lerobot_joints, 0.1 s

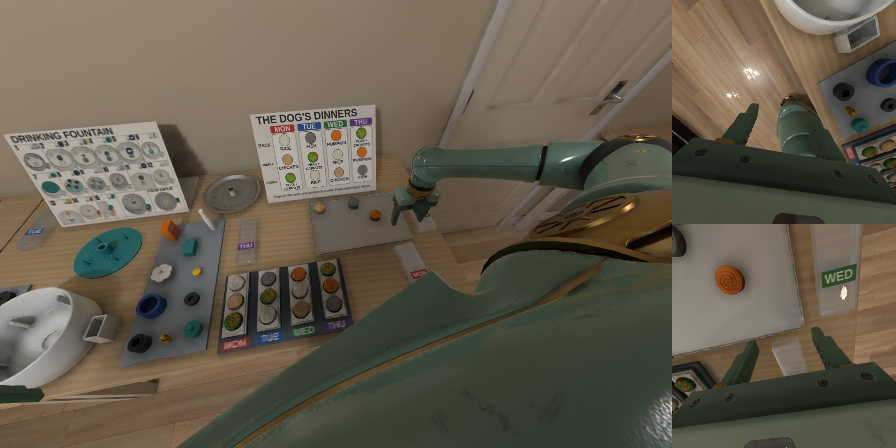R joints 25 79 -50 105 95 -80 71, 332 -453 92, -1 1 -100, -39 -92 0, 74. L joints 103 81 -125 112 -121 79 -147, 349 432 160, 0 0 -100, 40 -91 0, 69. Torso joints 458. Base. Camera 94 -40 637, 50 -32 -80, -54 -84 0
{"right_j1.pos": 24.9, "right_j2.pos": 78.6, "right_j3.pos": -49.7, "right_j4.pos": 105.1, "right_j5.pos": 95.0, "right_j6.pos": -80.1, "right_j7.pos": 70.9, "right_grip.pos": 67, "left_j1.pos": 103.2, "left_j2.pos": 81.4, "left_j3.pos": -124.8, "left_j4.pos": 112.1, "left_j5.pos": -120.6, "left_j6.pos": 78.8, "left_j7.pos": -146.6, "left_grip.pos": 63, "t1.pos": 458.2, "forward.pos": 0.0, "left.pos": 0.0, "turn_left.pos": 0.0}

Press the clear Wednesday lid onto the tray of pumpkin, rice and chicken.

{"right_j1.pos": 25.5, "right_j2.pos": 78.5, "right_j3.pos": -48.3, "right_j4.pos": 94.6, "right_j5.pos": 99.0, "right_j6.pos": -78.9, "right_j7.pos": 59.3, "right_grip.pos": 67, "left_j1.pos": 103.2, "left_j2.pos": 81.4, "left_j3.pos": -124.8, "left_j4.pos": 112.1, "left_j5.pos": -120.6, "left_j6.pos": 78.8, "left_j7.pos": -146.5, "left_grip.pos": 63, "t1.pos": 458.2, "forward.pos": 0.0, "left.pos": 0.0, "turn_left.pos": 0.0}
